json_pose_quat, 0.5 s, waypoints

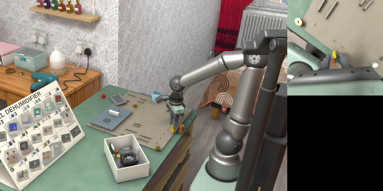R 326 -56 62, 0 0 -100, 71 -70 0, 30. Base. Camera -121 1188 921, 39 -79 -47, -88 -47 5
{"arm": {"position": [0.326, -0.056, 0.062], "rotation": [0.000, -0.922, -0.387, 0.000], "gripper": 0.030}, "base": [0.000, 0.000, 0.000]}

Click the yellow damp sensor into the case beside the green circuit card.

{"arm": {"position": [0.326, -0.056, 0.057], "rotation": [0.000, -0.922, -0.387, -0.003]}}
